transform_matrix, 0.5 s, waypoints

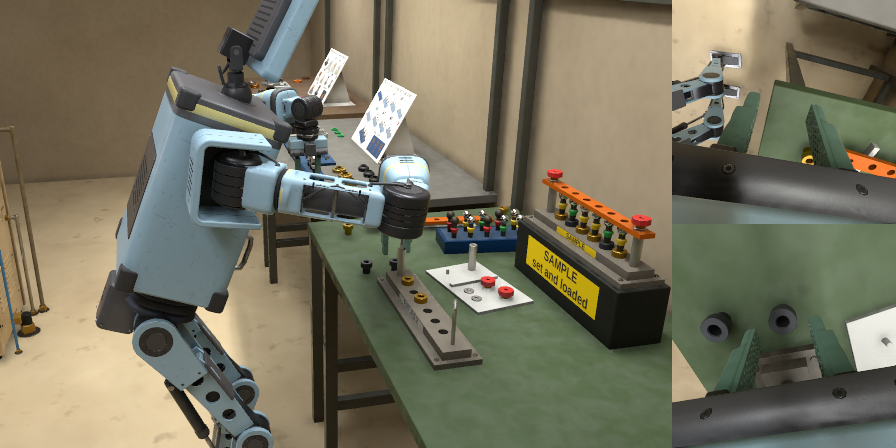R 462 -90 63, 0 0 -100, 100 -6 0, 47. L 344 342 133, 0 1 -100, 100 -5 0, 46. Base. Camera -128 -1566 731, 26 90 -36, 96 -28 0
right matrix: 0.058 0.998 -0.001 0.462 0.998 -0.058 0.005 -0.090 0.005 -0.001 -1.000 0.063; gripper: 0.047
left matrix: 0.049 0.999 -0.002 0.344 0.999 -0.049 0.006 0.342 0.006 -0.002 -1.000 0.133; gripper: 0.046
base: 0.000 0.000 0.000

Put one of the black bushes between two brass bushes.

right matrix: 0.058 0.998 -0.001 0.461 0.998 -0.058 0.005 -0.090 0.005 -0.001 -1.000 0.033
left matrix: 0.049 0.999 -0.002 0.344 0.999 -0.049 0.006 0.342 0.006 -0.003 -1.000 0.133
